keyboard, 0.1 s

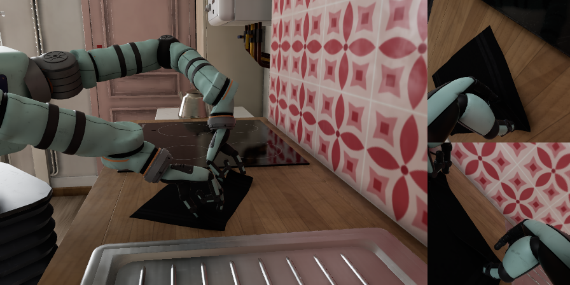R -11 301 613, 34 94 0, 94 -34 -1, 17, tips 12 19 104, 13 59 105, 5 37 59. L 49 301 790, 63 76 -18, 77 -57 27, 15, tips 12 -19 105, 13 -58 105, 5 -36 60. Camera 323, 0 27 96, 100 0 0

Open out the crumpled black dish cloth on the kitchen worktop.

R> z12 thumb 0 2 0 middle 0 0 2 L> z13 thumb 0 -1 1 index 0 -2 0
